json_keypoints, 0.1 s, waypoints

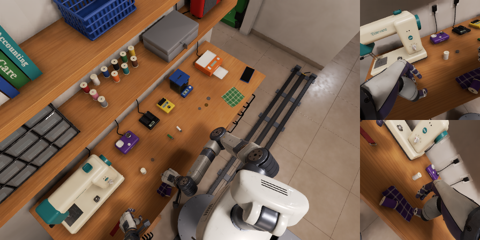R 362 -3 894, 6 -17 -98, 97 24 2, 28, tips 15 25 125, 24 66 126, 7 69 126, -10 40 66, -21 39 59. L 382 237 920, 0 -38 -93, -100 0 0, 18, tips 15 -24 124, 15 -70 125, 6 -44 74, -10 -40 66, -21 -39 60. Base. Camera 207 145 2098, 26 -35 -90, -78 -62 2
{"right": {"points": [355.0, 17.1, 1012.1, 339.3, -9.1, 893.6, 385.5, 2.5, 894.5], "thumb": [15.1, 25.0, 124.9], "index": [23.9, 66.2, 126.1], "middle": [6.5, 69.1, 125.9], "ring": [-10.1, 39.9, 65.9], "little": [-21.4, 39.2, 59.5]}, "left": {"points": [382.1, 281.7, 1031.4, 362.8, 236.8, 920.2, 401.0, 236.7, 920.2], "thumb": [15.0, -23.5, 124.4], "index": [15.3, -69.9, 125.2], "middle": [6.1, -43.7, 74.2], "ring": [-9.6, -40.2, 65.6], "little": [-20.9, -38.9, 59.6]}, "base": [0.0, 0.0, 0.000]}

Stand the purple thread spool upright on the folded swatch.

{"right": {"points": [310.6, 104.7, 962.4, 310.8, 30.1, 863.5, 367.3, 54.0, 864.6], "thumb": [15.0, 19.2, 124.7], "index": [23.8, 75.3, 125.5], "middle": [6.5, 74.6, 125.6], "ring": [-10.2, 39.9, 66.0], "little": [-20.9, 39.4, 59.5]}, "left": {"points": [382.2, 280.6, 1030.5, 363.0, 235.6, 919.4, 400.4, 235.4, 919.3], "thumb": [14.8, -23.9, 124.6], "index": [14.7, -70.0, 125.9], "middle": [6.3, -43.2, 74.1], "ring": [-9.7, -40.3, 65.5], "little": [-20.6, -38.9, 59.6]}, "base": [0.0, 0.2, -0.001]}
